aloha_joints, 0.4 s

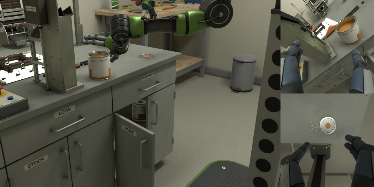R joints -1 43 43 40 -90 83, 697 -145 991, -1 -1 -100, 10 -99 0, 92, tips 0 -55 146, 12 54 147, -12 54 147. L joints 45 -2 91 46 -89 -25, 525 409 980, 93 -10 -35, -32 -67 -66, 126, tips 0 75 145, 12 -74 147, -12 -74 147. Torso joints 785. Camera -420 1313 1310, 58 -72 -38, -78 -63 0
[0.790, -0.038, 1.586, 0.808, -1.561, -0.434, 1.00, 0.000, 0.075, 0.145, 0.012, -0.074, 0.147, -0.012, -0.074, 0.147, -0.010, 0.754, 0.743, 0.690, -1.578, 1.454, 0.73, 0.000, -0.055, 0.146, 0.012, 0.054, 0.147, -0.012, 0.054, 0.147, 0.785]

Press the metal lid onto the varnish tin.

[0.646, -0.148, 1.555, 1.261, -1.360, -0.190, 1.00, 0.000, 0.075, 0.145, 0.012, -0.074, 0.147, -0.012, -0.074, 0.147, -0.012, 0.666, 0.879, 0.667, -1.342, 1.815, 0.73, 0.000, -0.055, 0.145, 0.012, 0.054, 0.146, -0.012, 0.054, 0.146, 0.785]
